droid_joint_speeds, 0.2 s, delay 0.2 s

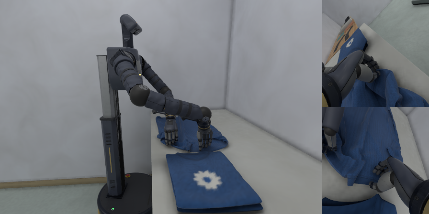R joints 43 52 -62 75 94 -58 -67, 512 -318 19, -4 -13 -99, 26 95 -14, 31, tips 15 24 124, 20 69 126, 5 70 125, -12 70 121, -27 72 109. L joints 44 -9 -89 72 49 -43 -8, 330 -270 17, 1 -8 -100, -2 100 -8, 6, tips 15 -34 124, 21 -57 125, 4 -53 125, -12 -54 122, -28 -55 109. Torso joints 802. Base. Camera 378 -1178 447, -9 97 -23, 100 9 -2

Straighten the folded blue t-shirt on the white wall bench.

[0.00, 0.00, 0.00, 0.00, 0.00, 0.00, 0.00, 0.68, 0.000, 0.000, 0.000, 0.000, 0.000, 0.000, 0.000, 0.000, 0.000, 0.000, 0.000, 0.000, 0.000, 0.000, 0.000, 0.00, 0.00, 0.00, 0.00, 0.00, 0.00, 0.00, 1.00, 0.000, -0.013, 0.001, 0.000, 0.020, 0.001, 0.000, 0.007, 0.001, 0.000, 0.008, 0.000, 0.000, 0.000, 0.000, 0.000, 0.000, 0.000, 0.00]
